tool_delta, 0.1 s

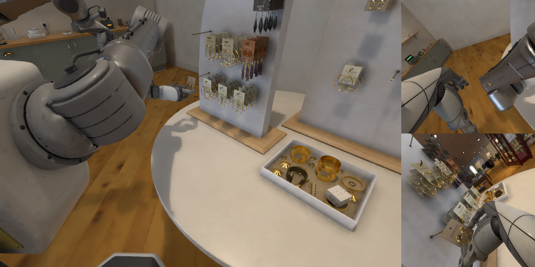R -68 366 878, 70 20 69, 70 0 -71, 26, tips 15 21 122, 17 78 124, 7 48 69, -11 45 62. L -357 192 778, 0 100 0, -4 0 -100, 104, tips 9 10 133, 25 -112 135, 6 -113 135, -11 -113 131. Camera 584, -2 59 81, 100 4 0

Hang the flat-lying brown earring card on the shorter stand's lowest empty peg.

R506500503500500500485t501506499i501494499m500500500r500500500 L500500500500500500500
